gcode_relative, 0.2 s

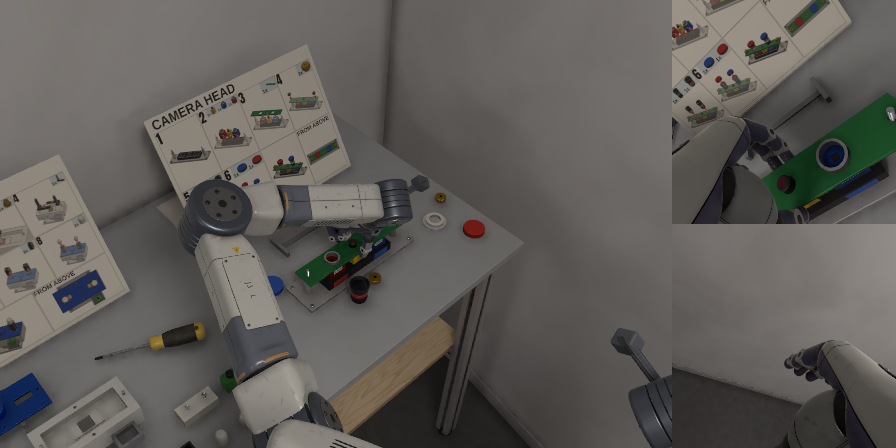R 519 42 274, 0 0 -100, 100 0 0, 96, tips 15 -12 123, 21 106 124, 4 106 125, -13 107 122, -28 104 102. L 302 690 64, -1 -1 -100, 42 -91 1, 44, tips 15 -17 124, 24 -76 125, 7 -76 125, -10 -43 56, -22 -41 51. Base. Camera -17 -206 1097, 21 67 -72, 95 -30 0

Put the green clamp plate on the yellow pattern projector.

T2 G91 G1 X0.0 Y0.0 Z0.0 A0.0 B0.0 C0.0 S49.5
T2 M100 (thumb) -0.1 7.0 0.1
T2 M100 (index) 0.0 -5.5 0.2
T2 M100 (middle) 0.1 -5.5 0.1
